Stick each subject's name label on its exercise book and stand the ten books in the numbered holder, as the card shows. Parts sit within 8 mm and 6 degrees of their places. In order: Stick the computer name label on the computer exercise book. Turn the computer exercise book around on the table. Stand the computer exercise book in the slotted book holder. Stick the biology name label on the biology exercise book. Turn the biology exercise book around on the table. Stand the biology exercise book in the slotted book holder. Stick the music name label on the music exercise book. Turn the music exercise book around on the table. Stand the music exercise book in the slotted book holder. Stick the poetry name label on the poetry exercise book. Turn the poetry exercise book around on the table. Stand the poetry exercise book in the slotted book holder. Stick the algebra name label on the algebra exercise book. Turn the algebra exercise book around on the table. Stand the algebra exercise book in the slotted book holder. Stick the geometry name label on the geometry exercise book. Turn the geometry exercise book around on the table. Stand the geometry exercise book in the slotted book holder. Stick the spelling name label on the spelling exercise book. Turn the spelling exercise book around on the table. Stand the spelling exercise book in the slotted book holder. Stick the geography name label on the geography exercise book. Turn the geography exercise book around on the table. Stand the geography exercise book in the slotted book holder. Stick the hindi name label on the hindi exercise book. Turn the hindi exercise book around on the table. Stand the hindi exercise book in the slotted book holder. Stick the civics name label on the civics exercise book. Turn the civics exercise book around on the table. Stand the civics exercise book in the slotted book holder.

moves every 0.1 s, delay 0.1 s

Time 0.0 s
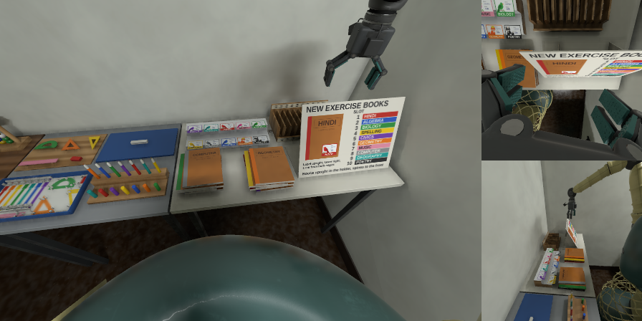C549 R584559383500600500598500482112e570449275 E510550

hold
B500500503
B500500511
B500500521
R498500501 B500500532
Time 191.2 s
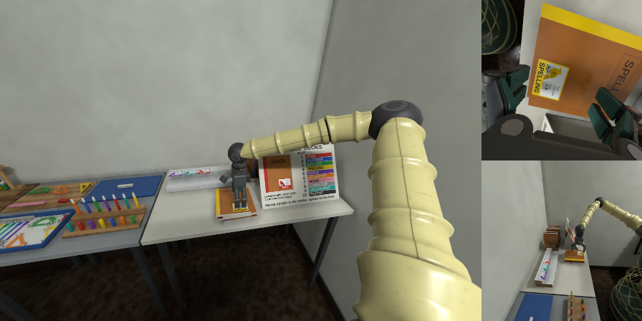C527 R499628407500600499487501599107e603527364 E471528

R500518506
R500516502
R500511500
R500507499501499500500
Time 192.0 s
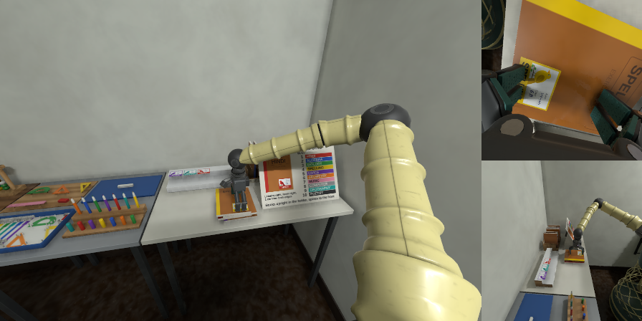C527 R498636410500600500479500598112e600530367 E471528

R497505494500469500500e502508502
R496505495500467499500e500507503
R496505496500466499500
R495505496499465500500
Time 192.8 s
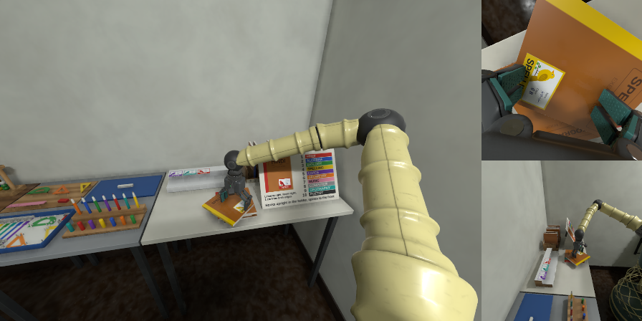C527 R494636407500600500408500540112e600534369 E471528

R491505500500465500500e493505505
R490505500500465500500e492506506
R490505499500465499500e492506506
R490505498500465500500e492506505
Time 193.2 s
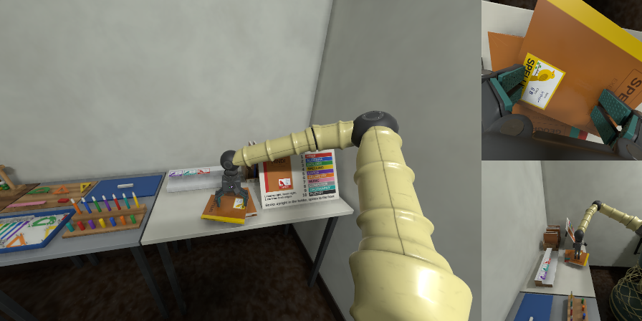C527 R490636407500600500401500490112e597536371 E471528

R489505497500465500500e492505505
R489505497500466500500e492505505
R490505497500469500500e493505505
R492504497500473500500e494505504
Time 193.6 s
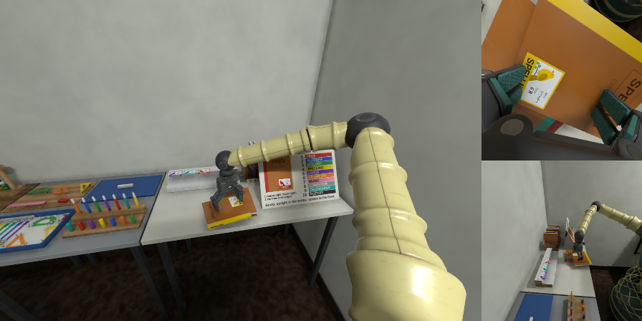C527 R486636406500600500418500442112e594537373 E471528

R494504497499479500500
R496505497499485500500
R498505498500491500500
hold
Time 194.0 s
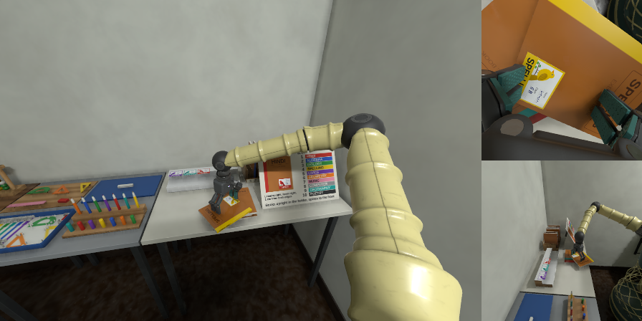C527 R483636405500600500440500420112e592538374 E471528

hold
R500492498501500499500
R498480496503500497491
R494469491510501492500e486474496
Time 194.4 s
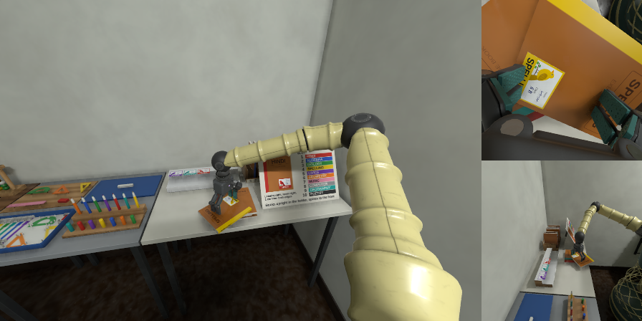C527 R483635404501600501442501418112e591537374 E471528

R490467486516502488484
R487475483519503485500
R486484481520504484489
R484489479521504483500e435465496
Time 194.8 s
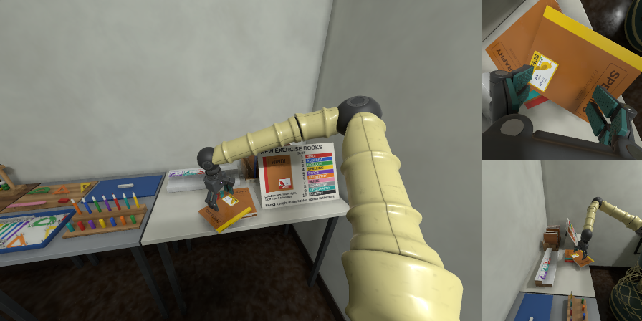C527 R479623399517596520442526423095e580523372 E471528

R482490476521504484484e429472495
R478492472519505484500e426481496
R475492470518506485475e421486493
R474496467517506486500e421496494
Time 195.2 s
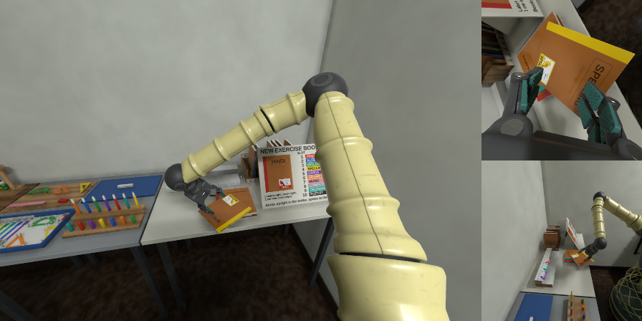C527 R471618389540580545448560440070e551510370 E471528

R473499465516506486500e419502491
R476506468515506485500e417506486
R483518476515505484500e419515485
R491526485514503484487e427519485
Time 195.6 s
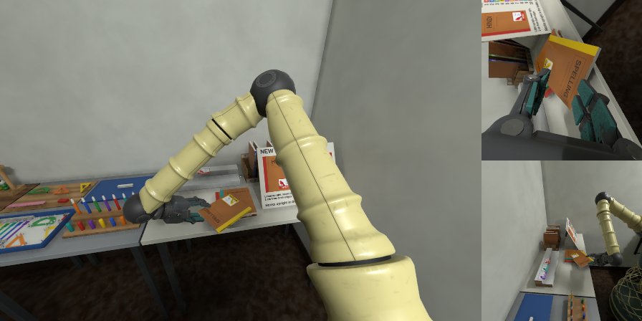C527 R460618375559556558459583461048e516510366 E471528

R498526494511501487500e439513481
R502519499508501492500e457504481
Re479500488
R500502500500500499500
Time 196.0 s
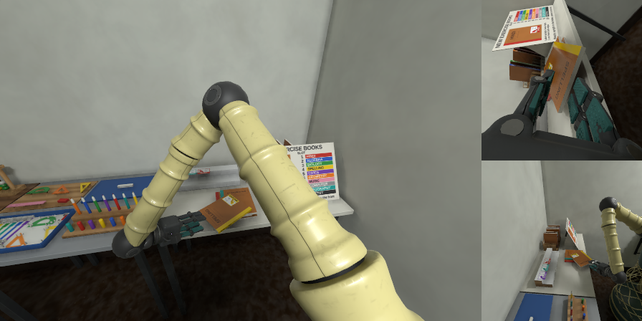C527 R459628372570533563475594478035e490516359 E471528

R500500500
hold
R502502501502500499500
R506509504505499495500e478502487
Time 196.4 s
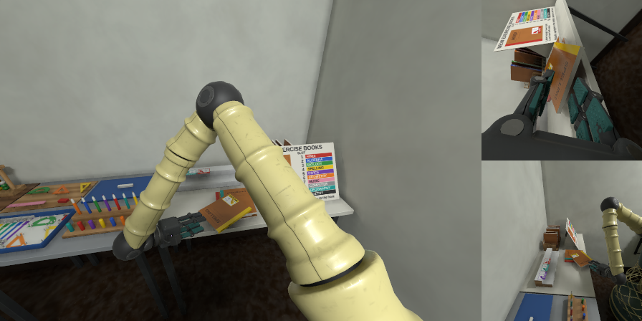C527 R459629372570532563476595478035e489515358 E471528

R509514508506499493500e467501478
R513512512505500495500e472498479
R517508515503500497500e482494483
R517505515e487491484
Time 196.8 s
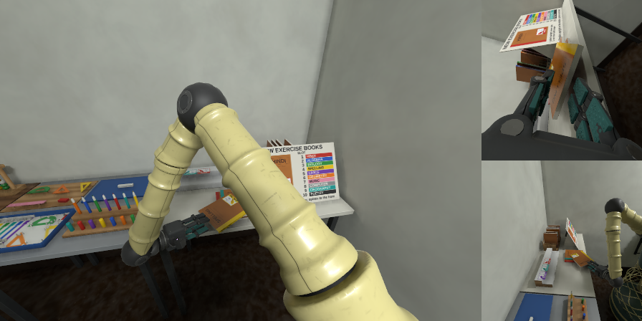C527 R463633375572522566484598485035e479516351 E471528

R513503511500500500464e491491486
R506499505e496492491
R501495500e501494496
R499491499
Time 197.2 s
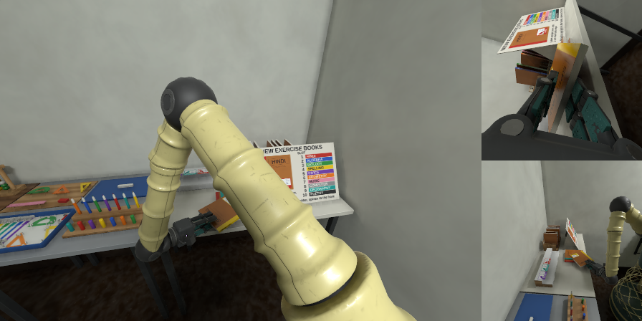C527 R468635380573520566485598486012e474512346 E471528

R499492500
R499495500
hold
hold
